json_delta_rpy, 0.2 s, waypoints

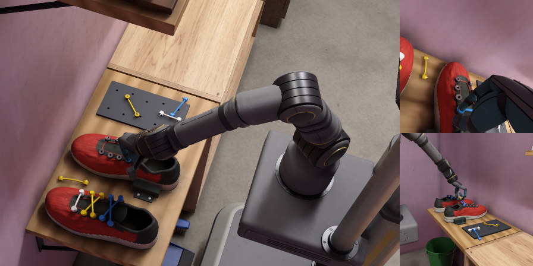R 475 124 108, -5 4 -100, 82 -56 -6, 4, tips 13 26 104, 14 47 104, 6 37 62. Base. Camera 217 901 1515, 7 -54 -84, -95 -30 11

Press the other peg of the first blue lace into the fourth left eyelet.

{"arm": {"position": {"x": -3.4, "y": -1.9, "z": -5.7}, "rotation": {"roll": -0.2, "pitch": 0.4, "yaw": -0.5}, "grip": 0.11, "thumb": {"thumb_x": -0.1, "thumb_y": 0.2, "thumb_z": -0.1}, "index": {"index_x": -2.0, "index_y": 11.6, "index_z": 2.5}, "middle": {"middle_x": -0.4, "middle_y": -0.7, "middle_z": 0.0}}, "base": {"forward": -0.2, "left": -0.1, "turn_left": 0.0}}
